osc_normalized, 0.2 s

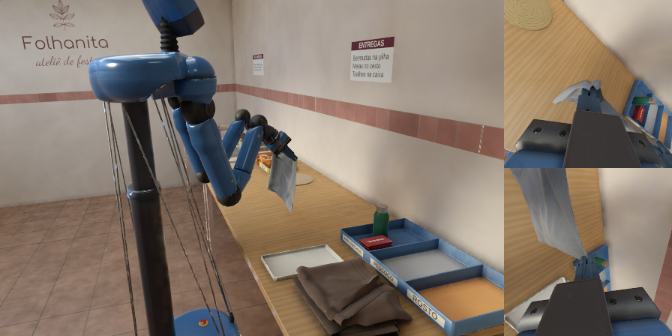R 513 -19 329, 70 -1 -72, 72 -2 70, 2. L 517 223 326, 69 -1 -72, 34 -87 35, 2. Base. Camera -116 -1397 720, 29 92 -28, 95 -31 -4

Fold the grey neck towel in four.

[0.000, 0.000, 0.000, 0.000, 0.000, 0.000, 0.99, 0.000, 0.000, 0.000, 0.006, -0.002, -0.006, 1.00, 0.000, 0.000, 0.000]
